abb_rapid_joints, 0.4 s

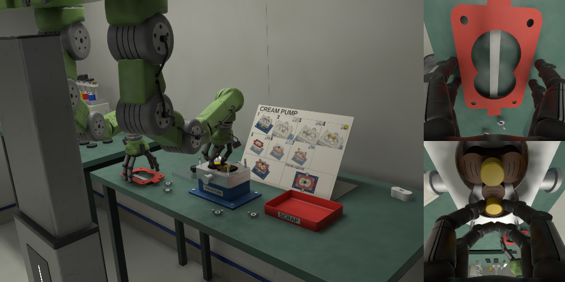R joints -19 -6 51 58 161 117 -17, 492 35 970, 0 37 -93, -100 0 0, 17, tips 18 -17 146, 18 16 145, -18 5 141, -18 -6 141. L joints 30 -30 63 58 147 105 -64, 393 377 879, 6 2 -100, 100 -1 6, 115, tips 19 68 148, 18 -63 150, -18 -64 150, -18 67 149. Torso joints 845. Base. Camera -458 -998 1465, 65 71 -29, 72 -69 -7
T_ROB_R: MoveAbsJ [-18.7,-6.0,50.8,58.3,161.5,117.0,-17.0], vmax, fine, tool0;
T_ROB_R: g_MoveTo 17.4;
T_ROB_R: Set_thumb [18.3,-17.1,145.9];
T_ROB_R: Set_index [18.4,16.3,145.4];
T_ROB_R: Set_middle [-18.4,5.2,140.8];
T_ROB_R: Set_ring [-18.4,-5.6,140.8];
T_ROB_L: MoveAbsJ [30.3,-29.6,62.6,57.7,147.3,105.4,-64.1], vmax, fine, tool0;
T_ROB_L: g_MoveTo 115.5;
T_ROB_L: Set_thumb [18.6,68.5,147.8];
T_ROB_L: Set_index [18.4,-63.0,149.8];
T_ROB_L: Set_middle [-18.4,-64.5,149.6];
T_ROB_L: Set_ring [-18.4,67.5,148.6];
Set_torso [844.9];
Set_base [0.0,0.0,0.0];

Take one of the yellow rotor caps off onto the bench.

T_ROB_R: MoveAbsJ [-18.7,-6.0,50.8,58.3,161.6,116.9,-16.8], vmax, fine, tool0;
T_ROB_R: g_MoveTo 2.4;
T_ROB_R: Set_thumb [18.3,4.3,136.7];
T_ROB_R: Set_index [18.4,-11.6,132.5];
T_ROB_R: Set_middle [-18.4,-11.0,133.6];
T_ROB_R: Set_ring [-18.4,10.5,133.5];
T_ROB_L: MoveAbsJ [28.8,-30.7,65.4,59.7,145.5,111.2,-58.4], vmax, fine, tool0;
T_ROB_L: g_MoveTo 98.0;
T_ROB_L: Set_thumb [18.6,54.6,146.3];
T_ROB_L: Set_index [18.4,-58.7,146.3];
T_ROB_L: Set_middle [-18.4,-57.1,145.9];
T_ROB_L: Set_ring [-18.4,57.1,146.5];
Set_base [-0.1,0.2,0.0];
